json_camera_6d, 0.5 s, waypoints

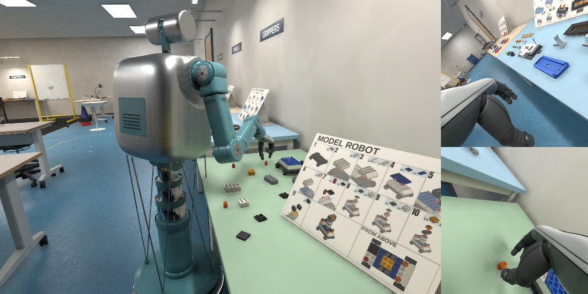R 241 50 1323, 4 96 26, 85 -18 50, 20, tips 15 22 124, 15 71 126, 6 43 74. L -283 -185 1651, 4 96 27, 3 27 -96, 75, tips 15 -2 124, 23 -92 125, 6 -92 125. Base. Camera 458, -4 -96 -27
{"right": {"position": [0.241, 0.050, 1.323], "rotation": [-0.530, -0.201, 0.824, 0.847, -0.175, 0.502], "gripper": 0.020, "thumb": [0.015, 0.022, 0.124], "index": [0.015, 0.071, 0.126], "middle": [0.006, 0.043, 0.074]}, "left": {"position": [-0.283, -0.185, 1.651], "rotation": [0.999, -0.048, 0.021, 0.033, 0.272, -0.962], "gripper": 0.075, "thumb": [0.015, -0.002, 0.124], "index": [0.023, -0.092, 0.125], "middle": [0.006, -0.092, 0.125]}, "base": [0.000, 0.000, 0.000]}

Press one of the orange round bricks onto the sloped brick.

{"right": {"position": [0.242, 0.066, 1.327], "rotation": [-0.532, -0.200, 0.823, 0.846, -0.175, 0.504], "gripper": 0.012, "thumb": [0.015, 0.027, 0.124], "index": [0.015, 0.065, 0.126], "middle": [0.006, 0.044, 0.073]}, "left": {"position": [-0.283, -0.185, 1.651], "rotation": [0.999, -0.046, 0.023, 0.034, 0.263, -0.964], "gripper": 0.075, "thumb": [0.015, -0.002, 0.124], "index": [0.023, -0.091, 0.125], "middle": [0.006, -0.093, 0.125]}, "base": [0.000, 0.000, 0.000]}
